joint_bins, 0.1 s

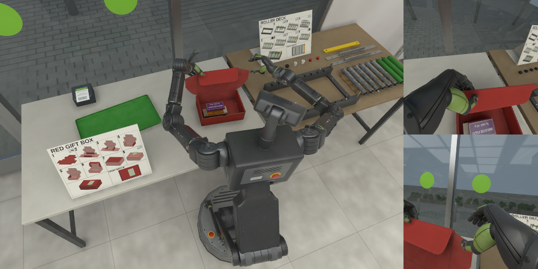R joints 60 54 -54 101 58 -18 48, 615 -149 286, 44 69 -57, 77 3 63, 49, tips 15 15 124, 21 79 125, 4 79 125, -13 79 122, -28 81 109. L joints 66 24 -29 73 61 -85 54, 635 133 242, -11 -69 -72, -95 -14 29, 11, tips 22 -39 120, 20 -63 123, 4 -67 124, -12 -70 122, -28 -72 109. Torso joints 375. Base. Camera -475 363 1319, 54 -12 -83, -18 -98 2

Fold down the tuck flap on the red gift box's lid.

139 125 123 115 161 112 114 131 128 128 128 128 128 128 128 128 128 128 128 128 128 128 128 130 132 132 123 133 126 121 51 127 134 129 128 125 129 128 125 129 128 125 128 128 126 128 128 128 128 128
